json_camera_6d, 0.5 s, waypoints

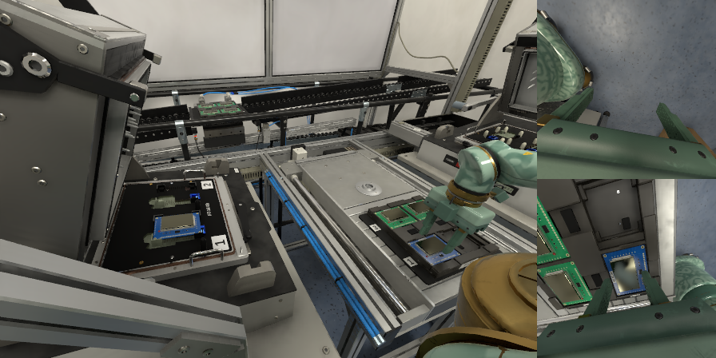R 410 147 552, -8 85 51, 33 51 -79, 52. L -300 853 2, 0 84 54, -90 24 -38, 110. Base. Head -42 33. Camera 1275, 0 -84 -54
{"right": {"position": [0.410, 0.147, 0.552], "rotation": [0.939, -0.105, 0.329, 0.335, 0.509, -0.793], "gripper": 0.052}, "left": {"position": [-0.300, 0.853, 0.002], "rotation": [0.446, 0.485, -0.752, -0.895, 0.241, -0.375], "gripper": 0.110}, "base": [0.000, 0.000, 0.000], "head": [-0.732, 0.576]}

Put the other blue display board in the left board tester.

{"right": {"position": [0.409, 0.157, 0.558], "rotation": [0.939, -0.105, 0.328, 0.334, 0.510, -0.792], "gripper": 0.052}, "left": {"position": [-0.301, 0.854, 0.002], "rotation": [0.451, 0.482, -0.751, -0.893, 0.239, -0.382], "gripper": 0.110}, "base": [0.000, 0.000, -0.001], "head": [-0.729, 0.576]}
